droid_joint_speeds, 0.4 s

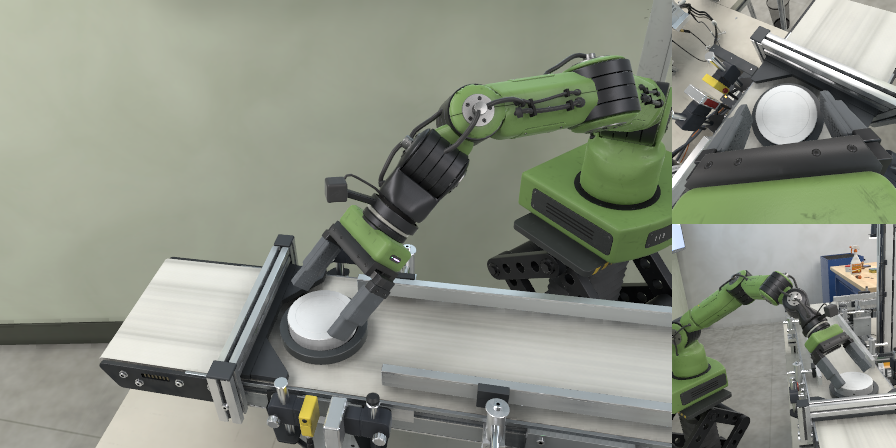R joints 60 59 -64 58 -40 14 -131, 92 -672 49, -5 -74 -67, -100 7 0, 94. Torso joints 171. Camera 614 -922 618, -70 38 -61, 52 85 -7

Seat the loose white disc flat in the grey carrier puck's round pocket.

[-0.18, -0.33, -0.16, 0.18, -0.11, 0.13, -0.08, 0.00, 0.000]
